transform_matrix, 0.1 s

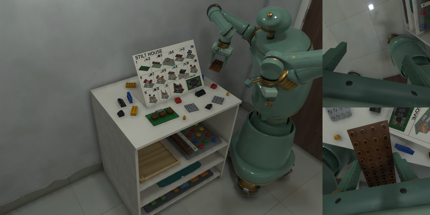R 400 -72 167, 11 -6 -99, 89 -44 13, 63. L 327 467 255, 0 0 -100, 0 -100 0, 110. Base. Camera 750 1341 926, -1 -79 -61, -100 0 2
right matrix: 0.448 0.887 0.111 0.400 0.894 -0.444 -0.065 -0.072 -0.008 0.128 -0.992 0.167; gripper: 0.063
left matrix: 1.000 0.000 -0.001 0.327 0.000 -1.000 0.001 0.467 -0.001 -0.001 -1.000 0.255; gripper: 0.110
base: 0.000 0.000 0.000

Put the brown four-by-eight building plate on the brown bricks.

right matrix: 0.295 0.944 0.149 0.423 0.956 -0.292 -0.038 -0.029 0.008 0.154 -0.988 0.146; gripper: 0.053
left matrix: 1.000 0.000 0.000 0.327 0.000 -1.000 0.000 0.467 0.000 0.000 -1.000 0.255
